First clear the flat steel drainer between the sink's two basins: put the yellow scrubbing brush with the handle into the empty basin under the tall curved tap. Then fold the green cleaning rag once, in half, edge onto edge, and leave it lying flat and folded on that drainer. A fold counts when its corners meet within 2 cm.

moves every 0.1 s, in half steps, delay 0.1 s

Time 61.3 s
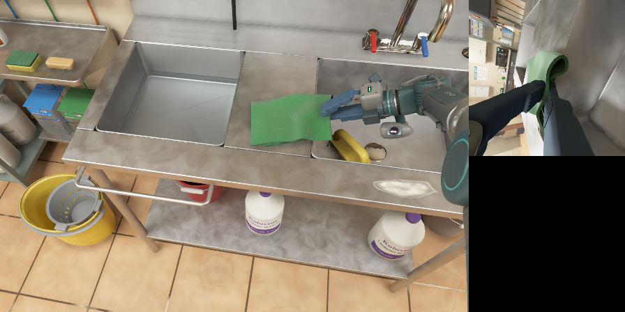C559 R549682390412544517543590492005e582604300

hold
hold
hold
hold
hold
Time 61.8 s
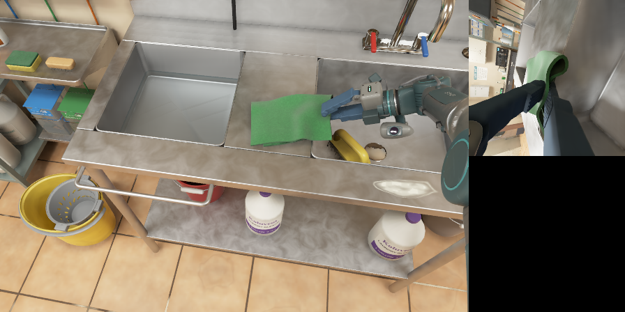C559 R549682390412544517543590492005e582604300

hold
hold
hold
hold
hold
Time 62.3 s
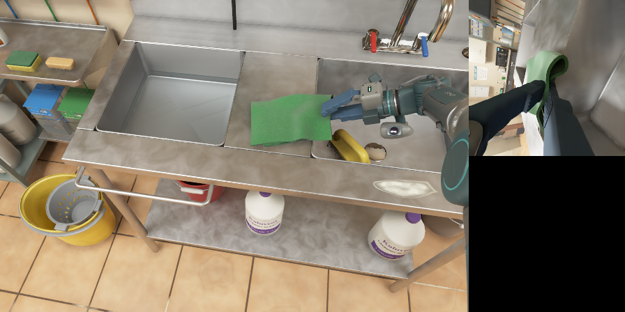C559 R549682390412544517543590492005e582604300

hold
hold
hold
hold
hold
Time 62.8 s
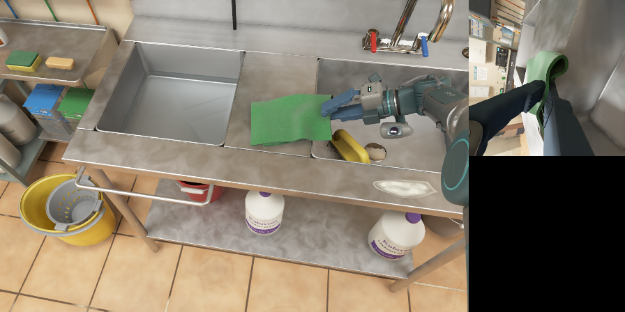C559 R549682390412544517543590492005e582604300

hold
hold
hold
hold
hold
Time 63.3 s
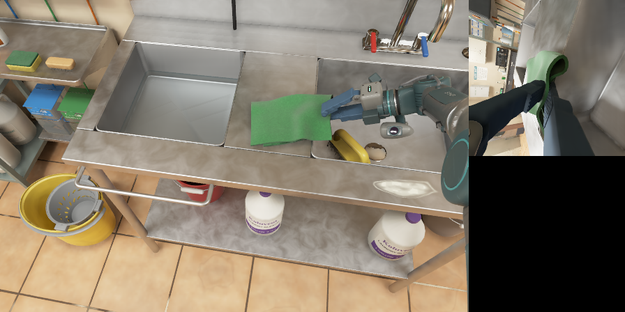C559 R549682390412544517543590492005e582604300

hold
hold
hold
hold
R495478496499500491500
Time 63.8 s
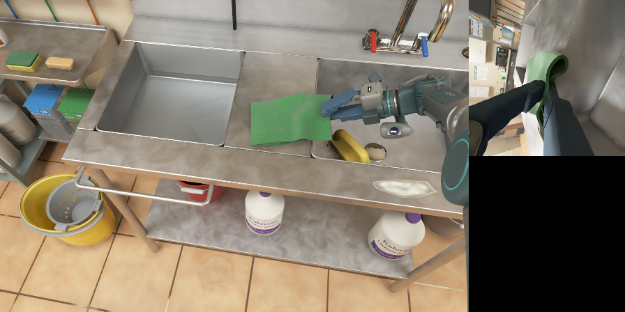C559 R549682390412544517543590492005e582604300

R491456494498500482500
R485436493495500472500
R482432491493500468500
R476428493493498468500
R472426490494498470500
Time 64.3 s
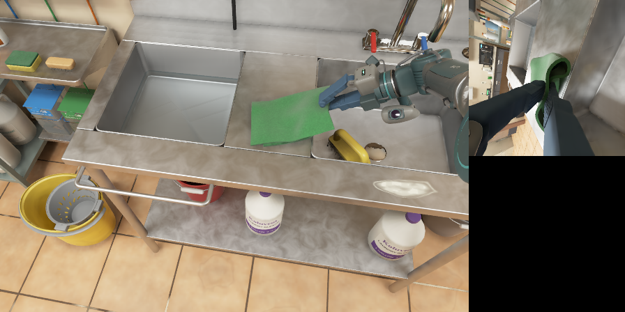C559 R545667388425564515563577488004e576581298

R463424489495498472500
R456420489495498475500
R452420489496496476500
R449420489497496478500
R449422489497496478500
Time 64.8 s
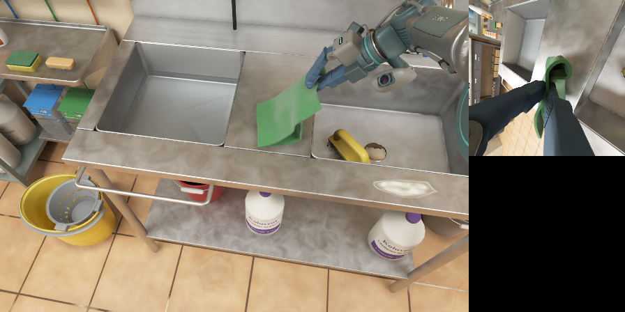C559 R535650387438577512576563487004e564562292

R448422487494498477500
R443428488494498477500
R436432488496498481500
R429440488499498484500
R425446486498498487500
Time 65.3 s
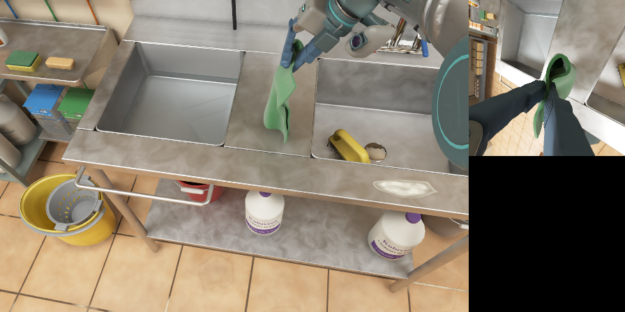C559 R518632384453588508587548486004e552552287

R421452486498498489500
R422458488498500489500
R434468489499500491500
R453476491500500493500
R478486493
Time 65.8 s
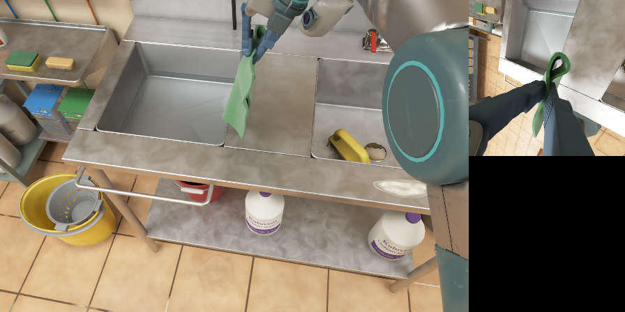C559 R502624382459591507590541486004e542550285

hold
R502496496
hold
hold
hold
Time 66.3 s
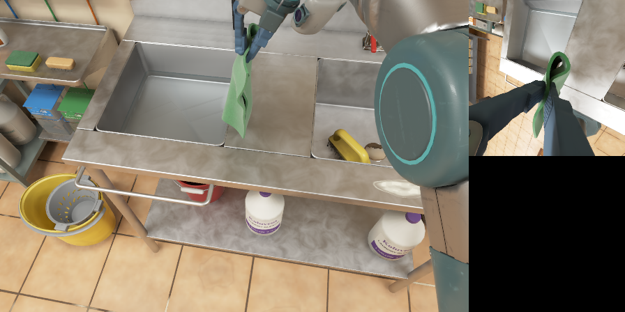C559 R501623382459591507590541486004e541550284

hold
R507498495
hold
hold
hold
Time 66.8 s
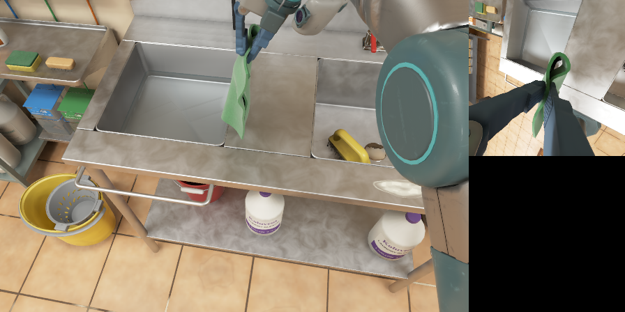C559 R501624382459591507590541486004e541550284

hold
hold
hold
hold
hold
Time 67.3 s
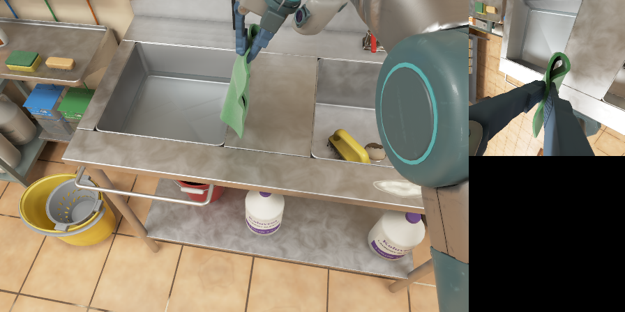C559 R501624382459591507590541486004e541550284

hold
hold
hold
hold
hold
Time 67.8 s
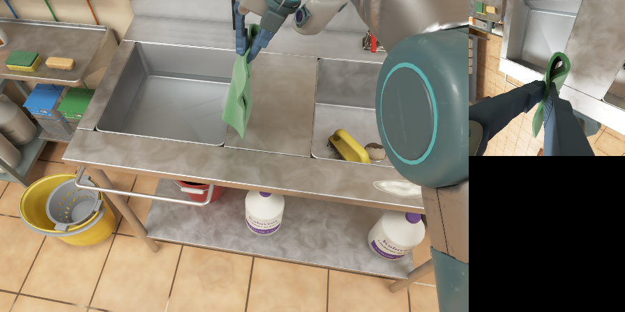C559 R501624382459591507590541486004e541550284

hold
R500496493
R484498477501500502500
R468502457501502504500
R456504443500502507500
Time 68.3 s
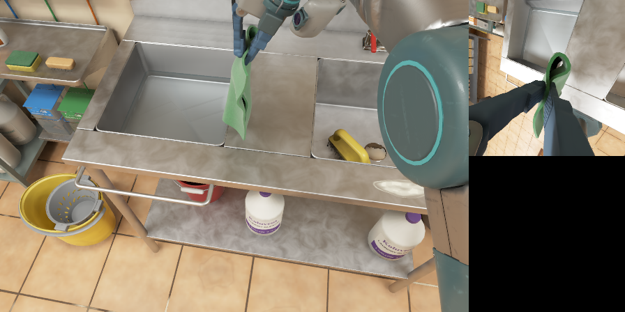C559 R498624378458590507589543485004e540546281

R453504438501502509500
R453506438501504509500
R457512440502504511500
R468520447501502509500
R483532458500502507500
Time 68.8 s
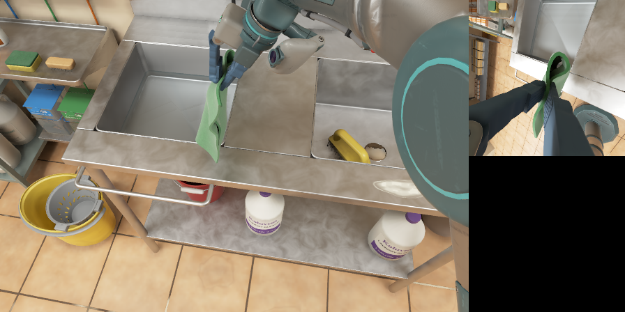C559 R487628364451587510585550484005e538536271

R506538469500500507500
R525538476500500507500
R543528481502502506500
R552522484501502504500
R553520486501502504500
